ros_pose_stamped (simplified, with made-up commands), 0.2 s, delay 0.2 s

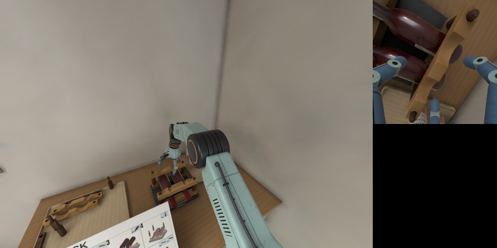R 658 -28 143, 7 18 -98, 100 -1 7, 104, tips 0 -60 147, 52 30 146, -52 30 147. Base. Camera 50 168 743, 80 -41 -44, -45 -89 0
pose: {position: {x: 0.6582, y: -0.0283, z: 0.1431}, orientation: {x: -0.705, y: -0.703, z: -0.087, w: 0.039}}
gripper: {position: 0.1039}
thumb: {thumb_x: 0.0000, thumb_y: -0.0597, thumb_z: 0.1468}
index: {index_x: 0.0523, index_y: 0.0300, index_z: 0.1463}
middle: {middle_x: -0.0517, middle_y: 0.0301, middle_z: 0.1470}
base: {forward: 0.0000, left: 0.0000, turn_left: 0.000}

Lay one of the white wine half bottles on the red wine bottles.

pose: {position: {x: 0.6092, y: -0.0618, z: 0.1912}, orientation: {x: -0.733, y: -0.673, z: -0.089, w: 0.044}}
gripper: {position: 0.1040}
thumb: {thumb_x: 0.0000, thumb_y: -0.0599, thumb_z: 0.1467}
index: {index_x: 0.0531, index_y: 0.0308, index_z: 0.1464}
middle: {middle_x: -0.0516, middle_y: 0.0299, middle_z: 0.1471}
